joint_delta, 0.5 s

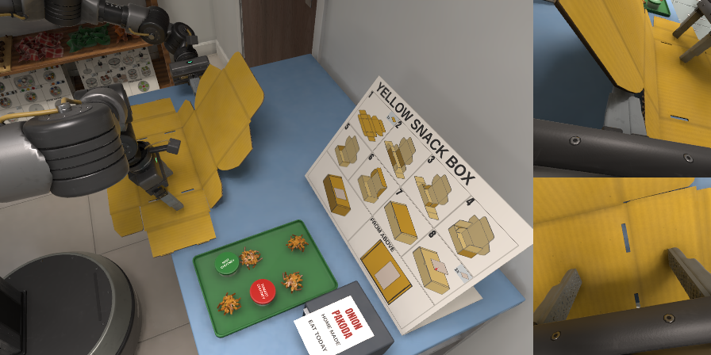R joints 94 12 -116 105 -65 -23 2, 536 -100 817, 35 0 -94, 0 -100 0, 100. L joints 76 25 -106 44 -12 64 -121, 683 140 869, 0 -93 -36, -100 0 0, 0. Torso joints 691. Base. Camera 540 -703 1528, 24 59 -77, 93 -38 0

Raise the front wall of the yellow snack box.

R492501496491506498492501 L505576464566491434485500 B500500500
